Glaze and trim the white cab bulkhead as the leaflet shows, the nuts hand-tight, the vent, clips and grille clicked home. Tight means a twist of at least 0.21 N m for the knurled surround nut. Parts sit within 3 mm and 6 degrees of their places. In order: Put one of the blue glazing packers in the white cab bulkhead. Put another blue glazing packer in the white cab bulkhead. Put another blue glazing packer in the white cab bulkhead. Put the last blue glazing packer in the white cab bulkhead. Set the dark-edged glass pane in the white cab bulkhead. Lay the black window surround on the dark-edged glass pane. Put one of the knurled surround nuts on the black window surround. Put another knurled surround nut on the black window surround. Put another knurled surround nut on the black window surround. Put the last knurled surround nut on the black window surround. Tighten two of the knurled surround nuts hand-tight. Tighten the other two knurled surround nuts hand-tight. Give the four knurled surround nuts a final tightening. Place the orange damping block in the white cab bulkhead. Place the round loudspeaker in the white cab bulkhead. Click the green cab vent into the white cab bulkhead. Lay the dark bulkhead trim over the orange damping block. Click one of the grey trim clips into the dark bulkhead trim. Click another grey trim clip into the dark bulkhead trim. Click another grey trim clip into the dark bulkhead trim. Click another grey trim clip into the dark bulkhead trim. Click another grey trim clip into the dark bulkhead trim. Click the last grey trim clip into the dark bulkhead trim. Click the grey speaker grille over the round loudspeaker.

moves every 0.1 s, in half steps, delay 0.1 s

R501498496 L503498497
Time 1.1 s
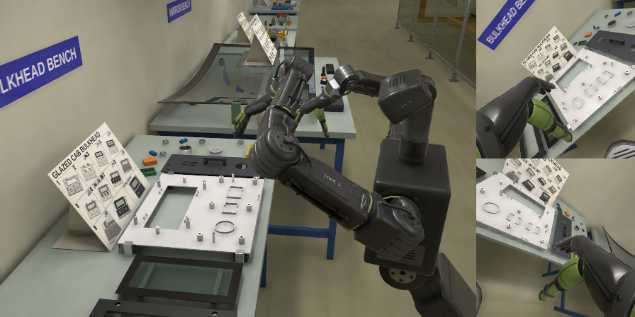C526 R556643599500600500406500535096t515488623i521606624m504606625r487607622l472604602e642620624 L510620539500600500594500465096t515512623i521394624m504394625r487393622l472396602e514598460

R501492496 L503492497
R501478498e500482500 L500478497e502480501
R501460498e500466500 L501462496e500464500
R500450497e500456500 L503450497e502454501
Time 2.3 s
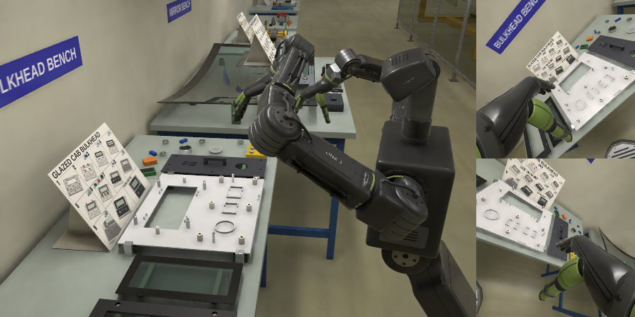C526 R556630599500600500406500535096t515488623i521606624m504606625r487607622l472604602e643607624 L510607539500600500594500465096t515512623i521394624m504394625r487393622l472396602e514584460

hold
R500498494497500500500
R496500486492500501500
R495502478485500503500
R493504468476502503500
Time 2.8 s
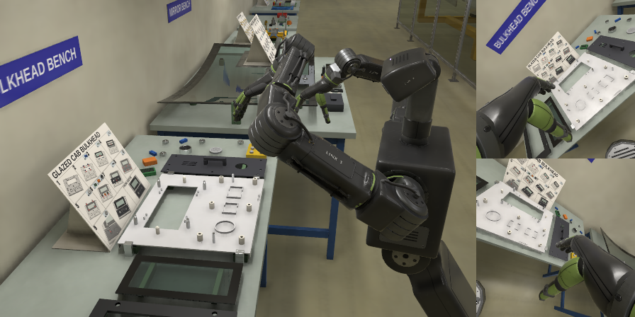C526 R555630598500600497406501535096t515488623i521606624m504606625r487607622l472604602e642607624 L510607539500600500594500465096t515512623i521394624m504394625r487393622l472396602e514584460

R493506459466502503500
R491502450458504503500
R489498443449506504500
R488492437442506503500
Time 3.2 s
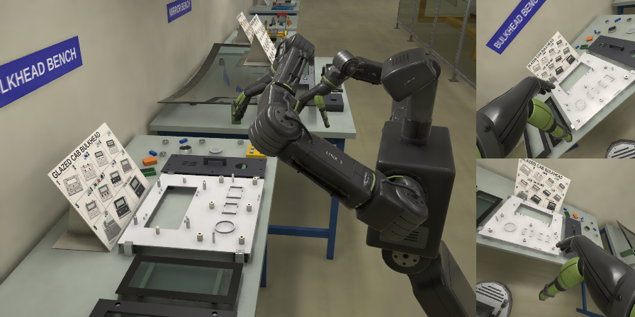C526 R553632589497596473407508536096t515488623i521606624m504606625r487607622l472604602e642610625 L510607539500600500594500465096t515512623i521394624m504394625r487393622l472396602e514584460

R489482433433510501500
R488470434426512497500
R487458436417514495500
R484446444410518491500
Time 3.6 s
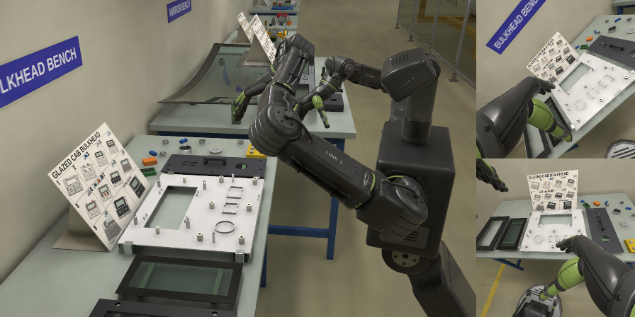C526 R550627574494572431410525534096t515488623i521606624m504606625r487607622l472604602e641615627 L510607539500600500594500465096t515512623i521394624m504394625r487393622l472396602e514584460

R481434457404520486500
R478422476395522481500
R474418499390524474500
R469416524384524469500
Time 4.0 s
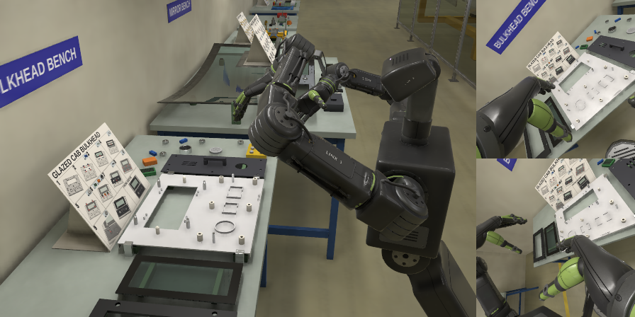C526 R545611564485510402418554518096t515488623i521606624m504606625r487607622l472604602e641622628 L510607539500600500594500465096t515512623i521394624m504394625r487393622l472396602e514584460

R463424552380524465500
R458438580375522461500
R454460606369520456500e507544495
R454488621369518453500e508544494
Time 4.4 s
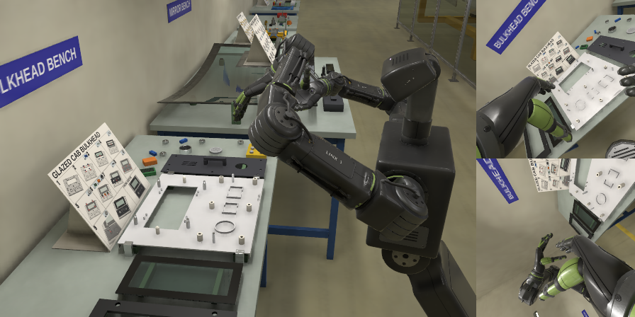C526 R536592576460436434435570470096t515488623i521606624m504606625r487607622l472604602e642632628 L510607539500600500594500465096t515512623i521394624m504394625r487393622l472396602e514584460

R459514628369516453500e509544492
R468530620370510454500e505544491
R479538604374504460500e508538491
R493536581380498468500
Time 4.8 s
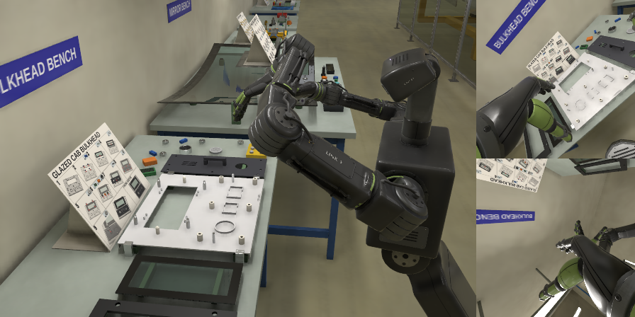C526 R526594607430430515449533421096t515488623i521606624m504606625r487607622l472604602e644641626 L510607539500600500594500465096t515512623i521394624m504394625r487393622l472396602e514584460

R501532557384492472500
R510524535388488477500
R514522515391484480500e502528491
R514526502396482479500e502528491
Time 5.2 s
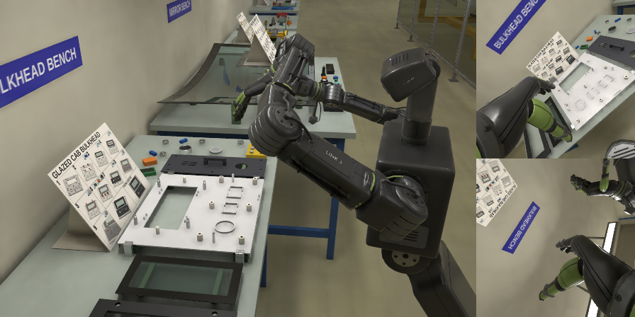C526 R525603623417481553454467417096t515488623i521606624m504606625r487607622l472604602e645647624 L510607539500600500594500465096t515512623i521394624m504394625r487393622l472396602e514584460

R513534490400482475500e501522493
R515552486402486466500
R515572489416494457500
R514584496437502448500
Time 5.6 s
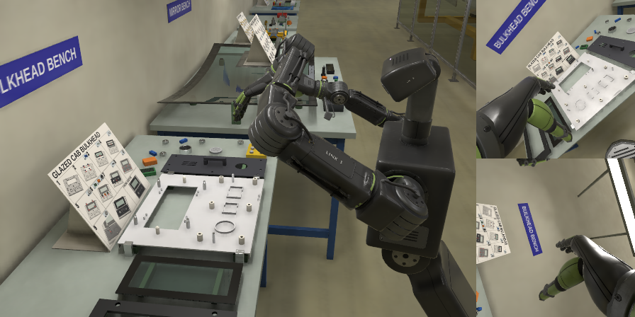C526 R527614622414536536451425456096t515488623i521606624m504606625r487607622l472604602e646652622 L510607539500600500594500465096t515512623i521394624m504394625r487393622l472396602e514584460

R517586502456508447500e500492503
R523584507468512449500e497496503
R529578509475514449500e499494504
R536572507478514452500
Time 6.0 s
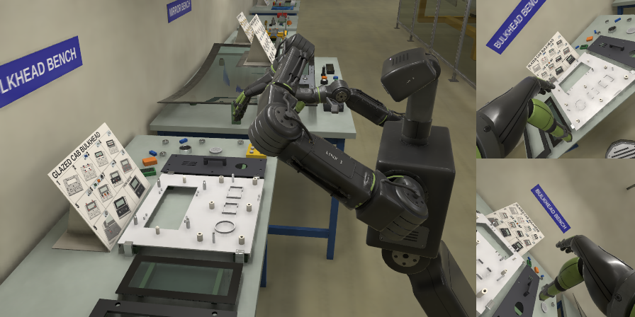C526 R532635622437575518422438487096t515488623i521606624m504606625r487607622l472604602e646651623 L510607539500600500594500465096t515512623i521394624m504394625r487393622l472396602e514585460

R540562505481514457500
R541554504484514460500
R540546503487512463500e497490503
R538538501487512465500e495494503
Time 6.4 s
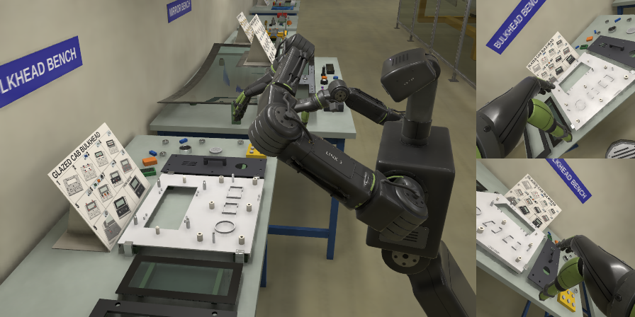C526 R542651623467594510406467504096t515488623i521606624m504606625r487607622l472604602e646649623 L510607539500600500594500465096t515512623i521394624m504394625r487393622l472396602e514585460

R537530500488512471500
R533524499492510475500
R528518498494508479500
R524514497496506483500
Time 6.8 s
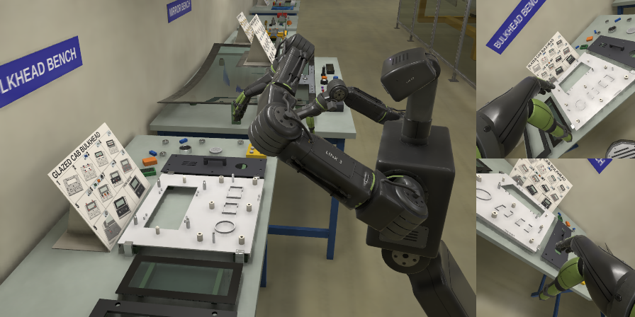C526 R550659624489599503402489514096t515488623i521606624m504606625r487607622l472604602e646648623 L510607539500600500594500465096t515512623i521394624m504394625r487393622l472396602e514584460

R518508497496504486500
R513504498497502492500
hold
hold
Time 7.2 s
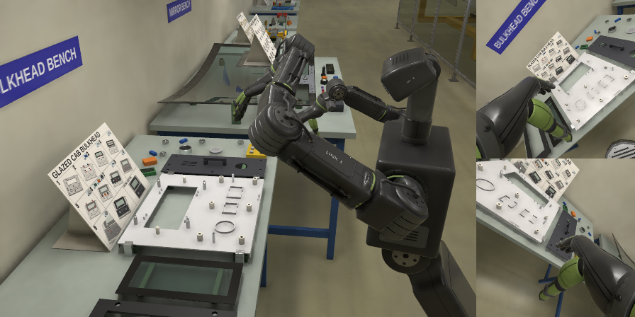C526 R555662624500600500402500517096t515488623i521606624m504606625r487607622l472604602e646647624 L510607539500600500594500465096t515512623i521394624m504394625r487393622l472396602e514584460

hold
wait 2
R501496496
R502494494
hold
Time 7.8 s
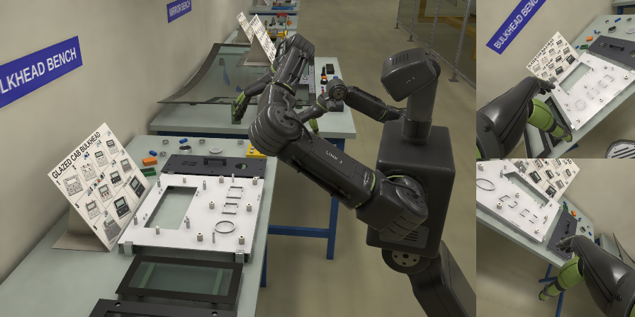C526 R555662624500600500402500517096t515488623i521606624m504606625r487607622l472604602e646647624 L510607539500600500594500465096t515512623i521394624m504394625r487393622l472396602e514584460

hold
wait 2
Ri499500500m500487500r500495501
Ri497500500m500461491r500472499l501485506
Ri495500500m501444468r501440477l505454502
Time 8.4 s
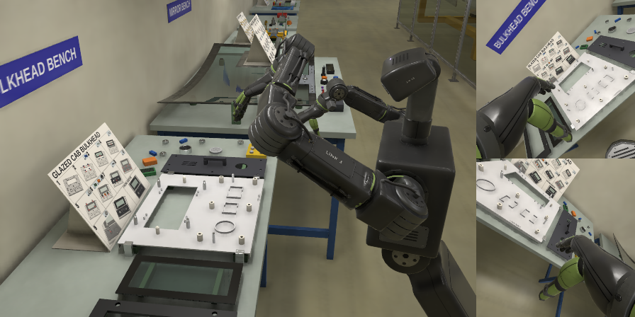C526 R555661623500600500402500517096t515488623i520606624m504597625r488603622l472604603e646647624 L510607539500600500594500465096t515512623i521394624m504394625r487393622l472396602e514584460

Ri495500500m502455454r502442452l507437477
Rm502479461r505468448l506454454
Rm501495480r502494469l504483459
Rr500500490l501500481
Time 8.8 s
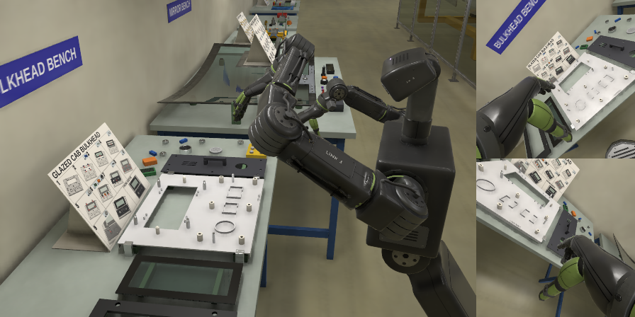C526 R555661623500600500402500517072t515488623i515605624m506544578r490540572l478537572e646647624 L510607539500600500594500465096t515512623i521394624m504394625r487393622l472396602e514584460

Rr500500498l500502495
Rr500500499l500501497
L494494495
Rr500500499 L478484492500496500500e509486492
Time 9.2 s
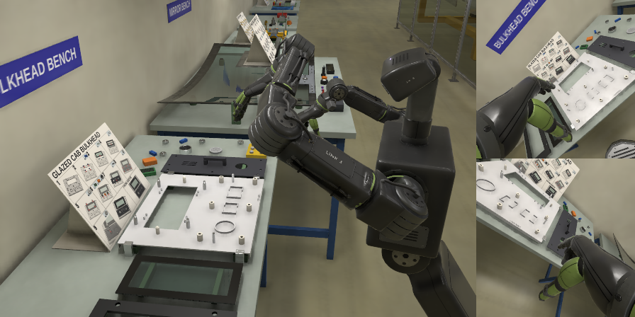C526 R555661623500600500402500517072t515488623i515605624m506544575r490540567l478539561e646647624 L510607539500600500594500465096t515512623i521394624m504394625r487393622l472396602e514584460

L458482488500490500500e512482486
L433494482502484501500e502496489
L426520481502480501500
L444556486500486500500
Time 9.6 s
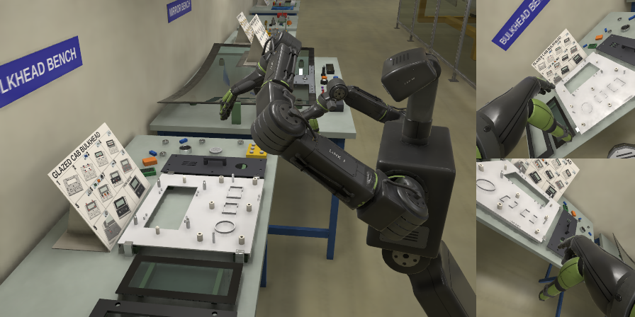C526 R555661623500600500402500517072t515488623i515605624m506544575r490540566l478539560e646647624 L498605537500600500597500474096t515512623i521394624m504394625r487393622l472396602e515582458

L468584494500494500500
L489598498
L501600498e478540492
L504602498
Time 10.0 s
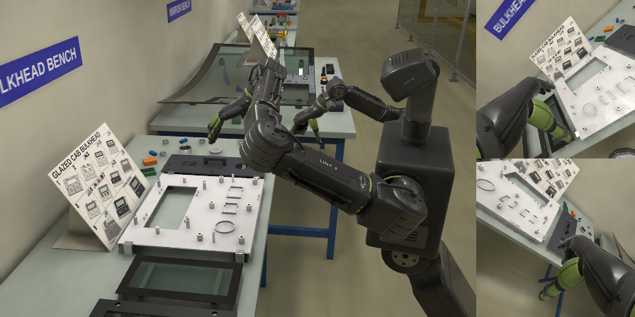C526 R555661624500600500402500517072t515488623i515605624m506544575r490540566l478539560e646647624 L492624536500600500598500478096t515512623i521394624m504394625r487393622l472396602e510591455

L501602498
L500600497
L500602497e483546501
L500602497e483554504
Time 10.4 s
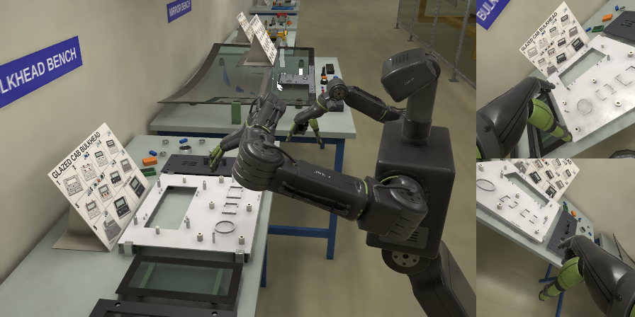C526 R555661623500600500402500517072t515488623i515605624m506544575r490540566l478539560e646647624 L492647536500600500598500478096t515512623i521394624m504394625r487393622l472396602e505601454

L501600496e483562504
L500602494e486560504
L500592494
L501576496
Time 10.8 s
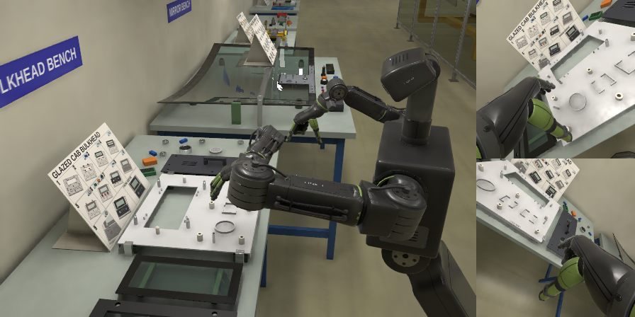C526 R555661623500600500402500517072t515488623i515605624m506544575r490540566l478539560e646647624 L492670536500600500598500478096t515512623i521394624m504394625r487393622l472396602e502614454

L503556497
L503526500
L501506498
hold
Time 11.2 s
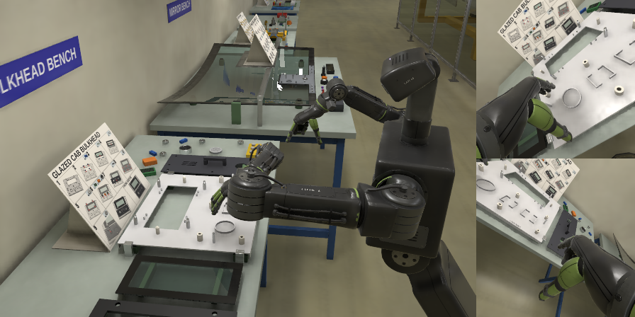C526 R555661623500600500402500517072t515488623i515605624m506544575r490540566l478539560e646647624 L492680536500600500598500478096t515512623i521394624m504394625r487393622l472396602e501621455

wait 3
L501496496
L502494494
hold
hold
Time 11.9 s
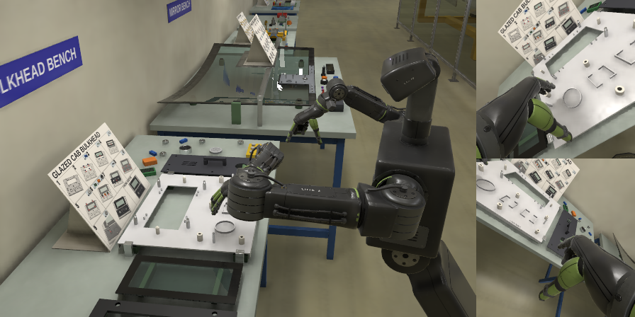C526 R555661623500600500402500517072t515488623i515605624m506544575r490540566l478539560e646647624 L492680535500600500598500478096t515512623i521394624m504394625r487393622l472396602e501621454

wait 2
Li499500500m500504500
Li498500500m500524497r500516501l500505502
Li496500500m501550480r500543492l502529507
Li495500500m502554456r502562465l506558491
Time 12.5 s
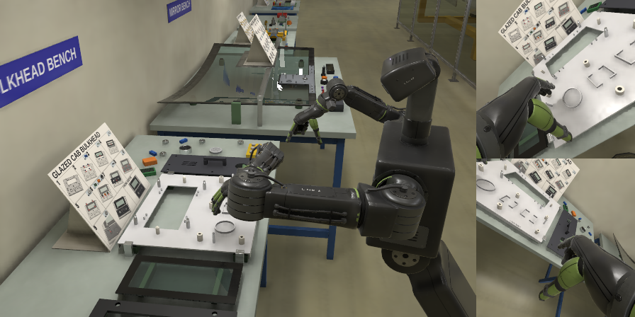C526 R555661623500600500402500517072t515488623i515605624m506544575r490540566l478539560e646647624 L492679535500600500598500478094t515512623i520394624m504411624r487404623l472400604e501621454

Lm502533457r503547448l507557463
Lm501511475l505531455
Lm500502493r501503481l501506468
Lm500501495l500500490
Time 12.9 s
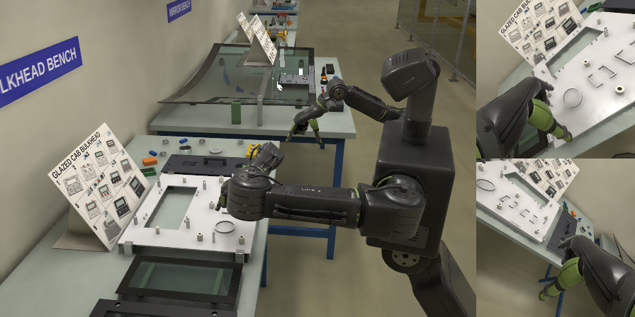C526 R555661623500600500402500517072t515488623i515605624m506544575r490540566l478539560e646647624 L492679535500600500598500478071t515512623i515396624m506456579r490461571l479462567e501621454

Lr500499496l500500495
B500499500
Lr500500498l500500498 B502495500
Lr500500499 B506489501
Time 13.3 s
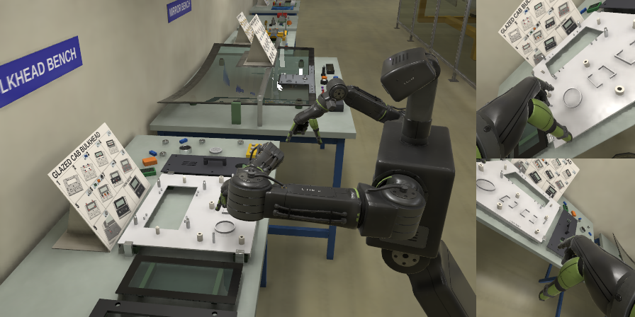C526 R555661624500600500402500517072t515488623i515605624m506544575r490540566l478539560e646647624 L492679535500600500598500478071t515512623i515396624m506456574r490460567l478461560e501621454

B509483502
B512476502
B515470503
B518465503
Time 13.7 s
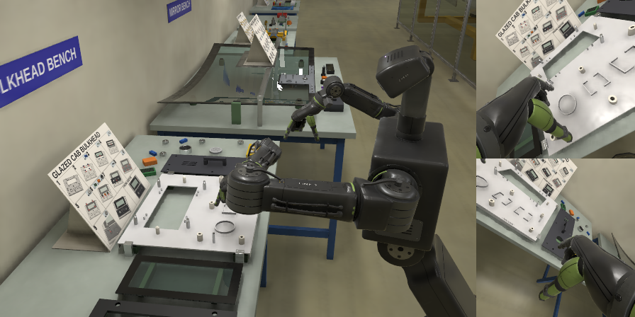C526 R553661632500600500401500517072t515488623i515605624m506544575r490540566l478539560e645647632 L491679544500600500598500479071t515512623i515396624m506456574r490460566l479461560e500621462

B521459503
B523455504
B525451505
B527448505
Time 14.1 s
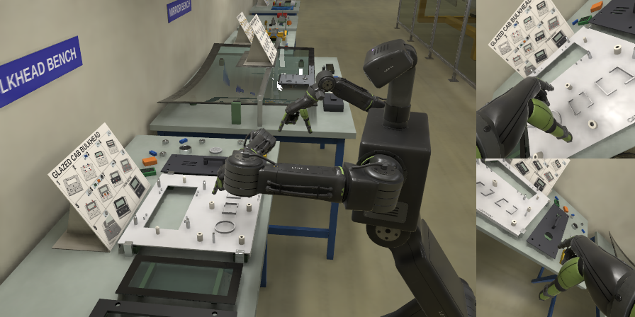C526 R549661653500600500401500516072t515488623i515605624m506544575r490540566l478539560e641647652 L488679564500600500598500480071t515512623i515396624m506456574r490460566l479461560e498621480

L501498498 B529445505
B529443505
B530441505
B531440505
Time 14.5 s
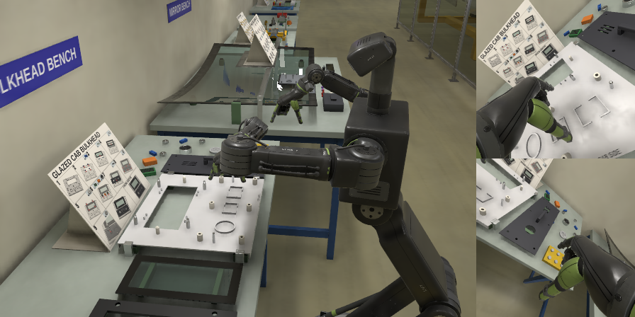C526 R543661679500600500401500514072t515488623i515605624m506544575r490540566l478539560e635647679 L483680589500600500598500482071t515512623i515396624m506456574r490460566l479461560e495621506

B531439505
B530440505
B529442505
B529444505
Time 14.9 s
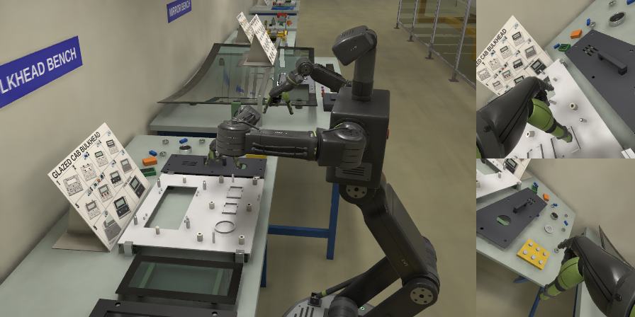C526 R537662708500600499401500513072t515488623i515605624m506544575r490540566l478539560e629647709 L478680617500600500599500483071t515512623i515396624m506456574r490460566l479461560e492621533

B528446505
B526449505
B524454504
B521458503
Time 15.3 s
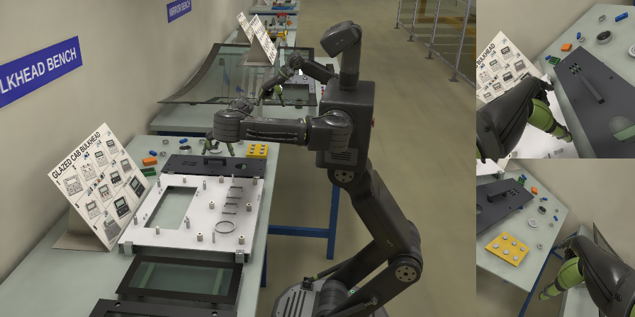C526 R531662733500600500401500511072t515488623i515605624m506544575r490540566l478539560e623647736 L473680641500600500599500485071t515512623i515396624m506456574r490460566l479461560e488621558

B519462503
B516468503
B513475502
B510480502
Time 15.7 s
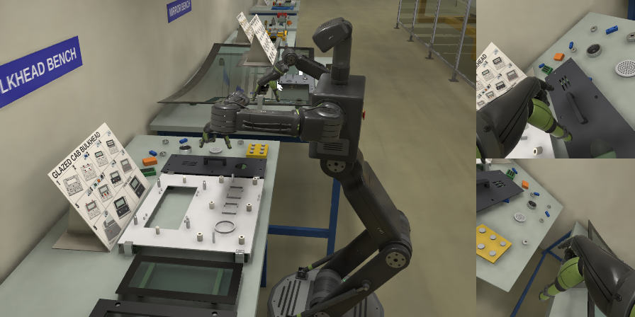C526 R527662750500600499401500510072t515488623i515605624m506544575r490540566l478539560e618647754 L470680657500600500599500485071t515512623i515396624m506456574r490460566l479461560e485621575

B507486502
B504493501
hold
hold
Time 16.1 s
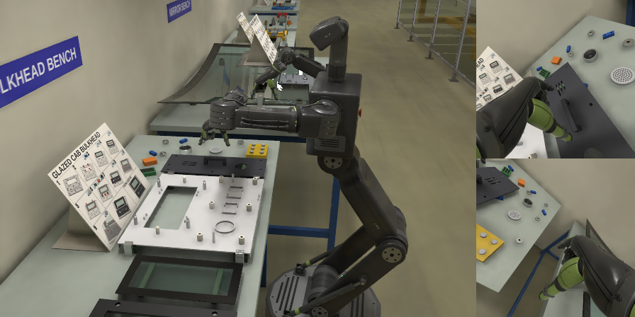C526 R525661755500600500400500510072t515488623i515605624m506544575r490540566l478539560e616647762 L469679662500600500599500486071t515512623i515396624m506456574r490460566l479461560e484621581

hold
hold
hold
hold
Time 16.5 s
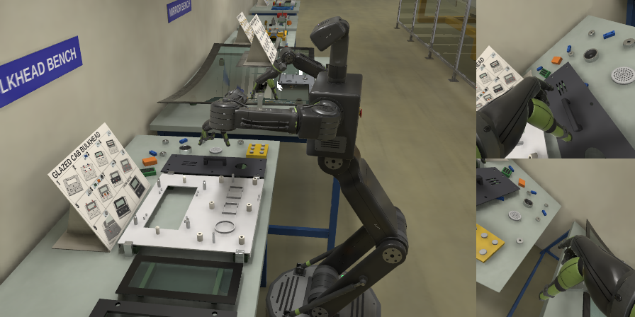C526 R525661754500600500400500510072t515488623i515605624m506544575r490540566l478539560e616647762 L469679662500600500599500486071t515512623i515396624m506456574r490460566l479461560e484621582

hold
hold
hold
L504516493
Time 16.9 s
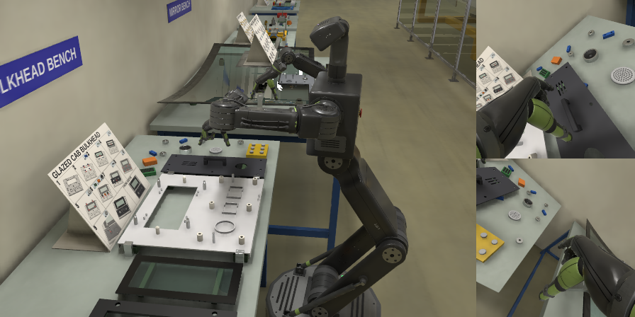C526 R525661754500600500400500510072t515488623i515605624m506544575r490540566l478539560e616647762 L469679662500600500599500486071t515512623i515396624m506456574r490460566l479461560e484621582

L506534490
L507538492
L504530495
L503516497
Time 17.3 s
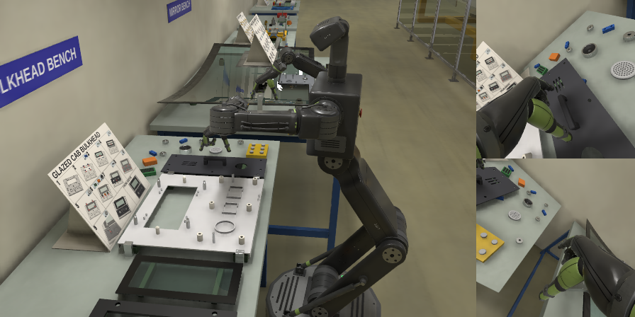C526 R525661754500600500400500510072t515488623i515605624m506544575r490540566l478539560e616647762 L470686661500600500599500486071t515512623i515396624m506456574r490460566l479461560e484624581

hold
hold
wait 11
L498512499
L498524499
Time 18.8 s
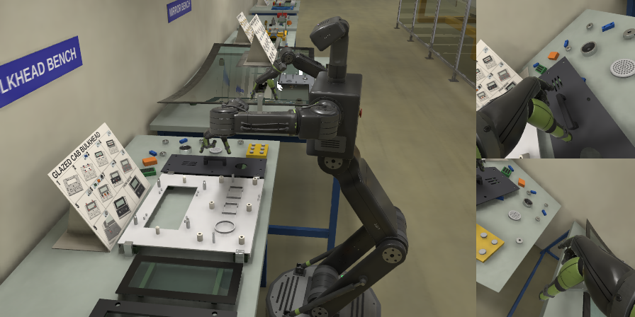C526 R525661754500600500400500510072t515488623i515605624m506544575r490540566l478539560e616647762 L470688661500600500599500486071t515512623i515396624m506456574r490460566l479461560e484626581

L500526497
L500520497
L501514498
L501508498
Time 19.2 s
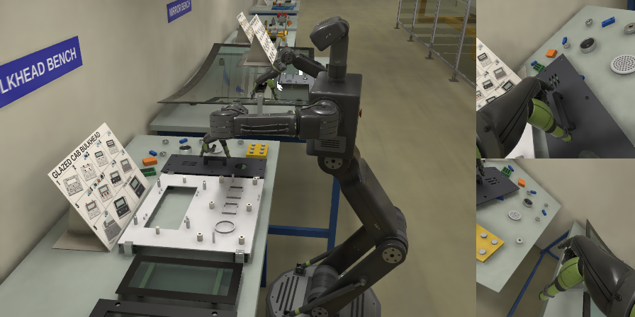C526 R525661754500600500400500510072t515488623i515605624m506544575r490540566l478539560e616647762 L469693661500600500599500486071t515512623i515396624m506456574r490460566l479461560e484629582

Le499494504
L501500496
hold
hold
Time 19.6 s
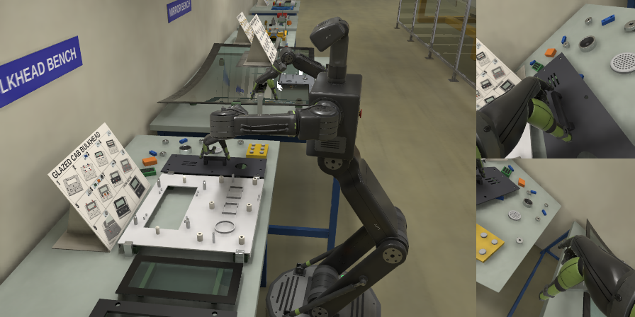C526 R525661754500600500400500510072t515488623i515605624m506544575r490540566l478539560e616647762 L469695661500600500599500486071t515512623i515396624m506456574r490460566l479461560e484629582

L501498498
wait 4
Rt500505502i500490502 Lt500495501i500505501
Rt500512502i500482502 Lt500488501i500512501
Lt500486501i500511500
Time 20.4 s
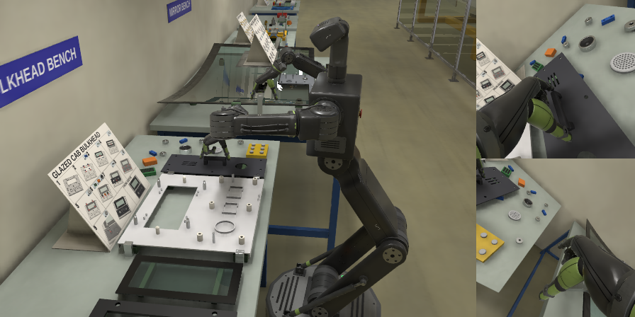C526 R525661754500600500400500510069t515489623i515603624m506544575r490540566l478539560e616647762 L469695661500600500599500486069t515511623i515398625m506456574r490460566l479461560e484629582

Rt500512500i500489500 Lt500492502i500504501l500499500
Rt500509500i500490500 Lt500481504i500516504m500500497r500500497l501499498
Rt500509500i500489500 Lt500470503i501531503
Rt500510500i500489500 Lt501466502i502535502m500500497r500500497l501500497
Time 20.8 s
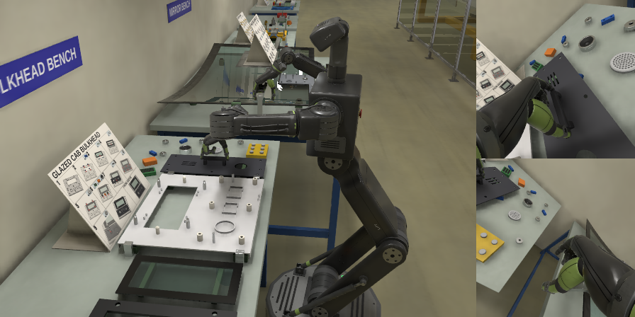C526 R525661754500600500400500510044t515504625i515584626m506544575r490540566l478539560e616647762 L469695661500600500599500486063t515506624i515400625m506456574r490460565l479461559e484629582

Rt500509500i500495500 Lm500500497r500500497
Rt500508500i500494500 Li501533502m500500497r500500497l500500498
Rt500509500 Lm500500497r500500497l500500498
Rt500499499i500497499 Lm500500497r500500497l500500498
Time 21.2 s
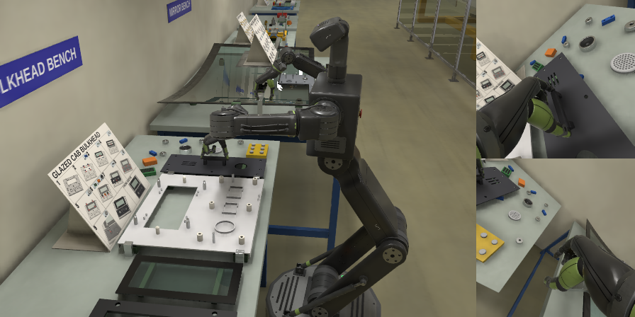C526 R525661754500600500400500510029t515515625i515574626m506544574r490540566l478539560e616647762 L469694661500600500599500486062t515506625i515402626m506456569r490460561l479461556e484629582

Rt500508498i501489498m500500499r500500499l501500499
Rt500505500i500499500m500500499r500501500l501500500 Lm500500497r500499497l500499498
Rt501510499i501493499m500500499r500500499l500500499
Rt500501501i499504501m500500501r500500501l500500501 Lm500500497l500499498
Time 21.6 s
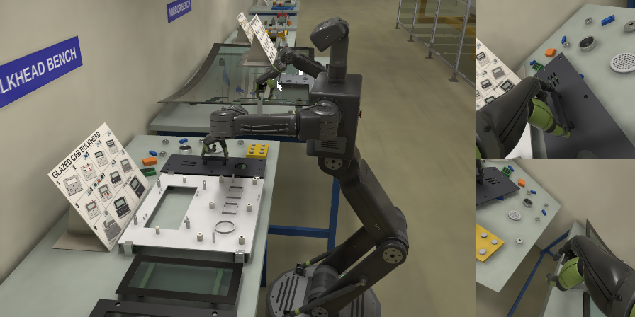C526 R525661754500600500400500510017t515522624i516566625m506543574r490540566l479539559e616647762 L469694661500600500599500486062t515506625i515401626m506456566r491460558l479460553e484629582

Rm500500501 Lm500499498r499499499
hold
Re494512498
Re485526495 Lr500498499l500499499
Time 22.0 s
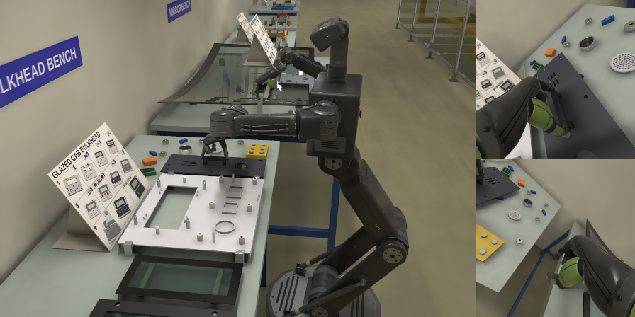C526 R525661754500600500400500510018t515523625i515569626m506544574r490540566l479539560e616647762 L469694661500600500599500486063t515506625i515401626m506455563r490459557l478459552e484629582

Rl500500499e481534494
Re478536495
Re474538493
R501498498e472540492
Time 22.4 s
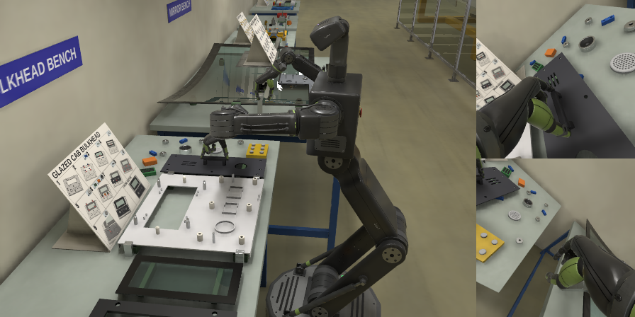C526 R525661754500600500401500510018t515523625i515570626m506544574r490540566l479539560e612654761 L469694661500600500599500486063t515506625i515401626m506455563r490457556l478458551e484628582

R500498497e471536491
R490490484e470508501 L503496497
R473478467e476472516 L503494497
R456480449500492500500e474448525 L501478496
